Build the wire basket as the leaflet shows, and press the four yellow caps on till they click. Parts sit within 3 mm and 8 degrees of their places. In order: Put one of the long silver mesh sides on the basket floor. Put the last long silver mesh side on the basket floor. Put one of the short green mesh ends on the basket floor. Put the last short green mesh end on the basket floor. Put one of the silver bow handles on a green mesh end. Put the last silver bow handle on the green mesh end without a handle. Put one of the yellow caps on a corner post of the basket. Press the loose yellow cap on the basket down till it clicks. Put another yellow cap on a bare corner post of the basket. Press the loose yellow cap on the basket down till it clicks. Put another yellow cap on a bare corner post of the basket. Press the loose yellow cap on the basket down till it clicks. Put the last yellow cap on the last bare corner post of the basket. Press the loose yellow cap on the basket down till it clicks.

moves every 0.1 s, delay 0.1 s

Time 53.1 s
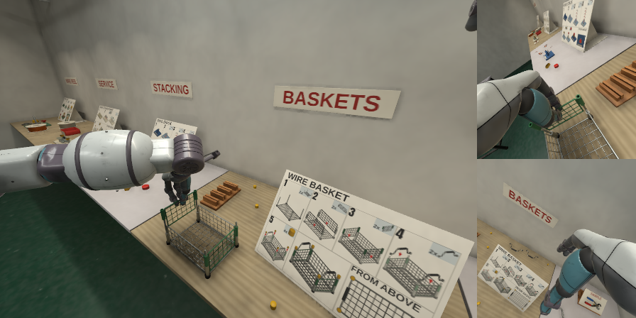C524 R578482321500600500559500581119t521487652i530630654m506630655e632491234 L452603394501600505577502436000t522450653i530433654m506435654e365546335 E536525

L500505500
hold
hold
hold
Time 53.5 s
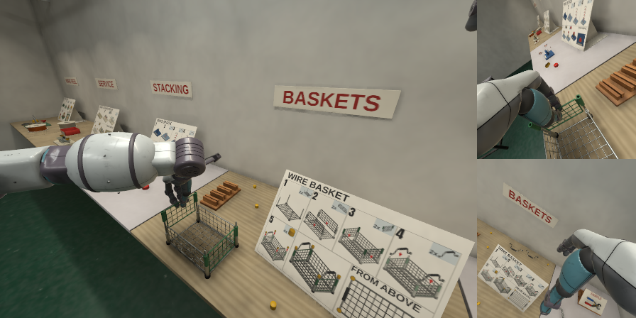C524 R578482321500600499559500581119t521487652i530630654m506630655e632491234 L452605394500600505577503436000t522450653i530433654m506435653e365546335 E536525

L500507500
L500515500
L500523500501500499500
L500526500
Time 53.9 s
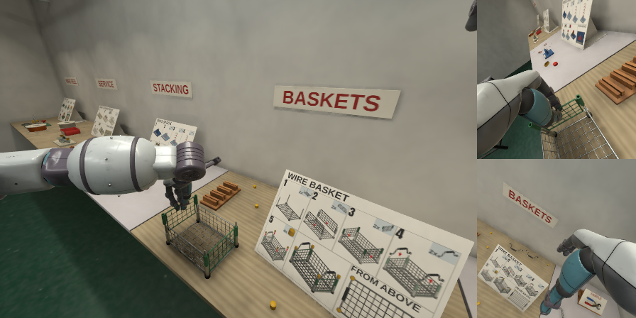C524 R578482321500600500559500581119t521487652i530630654m506630655e632491234 L452609394500600505577503436000t522450653i530433654m506435653e365546335 E536525

L499523499
L500517500501500500500t499495499i500503499m500503498
L500509500t500498500i500501500m500501500
Lt500500499i500499500m500499500
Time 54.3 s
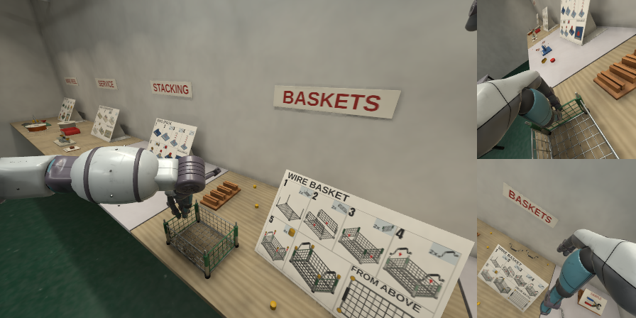C524 R578482321500600500559500581119t521487652i530630654m506630655e632491234 L452618394501600506577503436000t522450653i530433654m506435653e366548335 E536525

Lt500501500
L500500500i500499500m500499500
Lt500501500i500499500m500499500
Lt500503500i500497500m500496500
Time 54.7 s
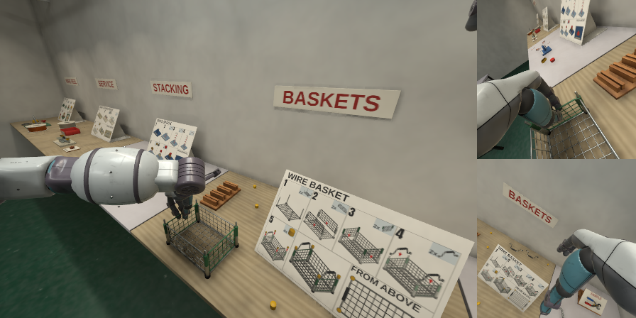C524 R578482321500600500559500581119t521487652i530630654m506630655e632491234 L452618394501600506577503436000t522452653i530432654m506434654e366548335 E536525

Lt500507500i500492500m500491500
Lt500507500
Lm500494501
Lt500503500
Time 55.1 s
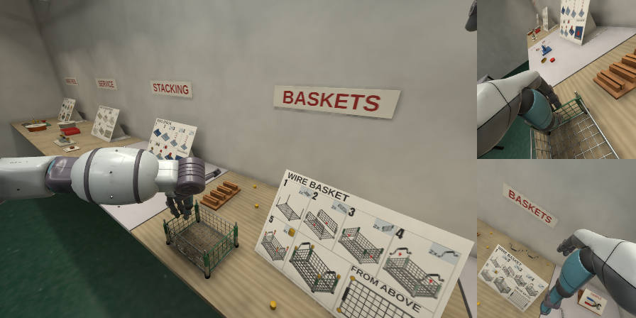C524 R578482321500600500559500581119t521487652i530630654m506630655e632491234 L452618394501600506577503436013t522458653i530425654m506426654e366548335 E536525

hold
hold
hold
L500493500
L500484500
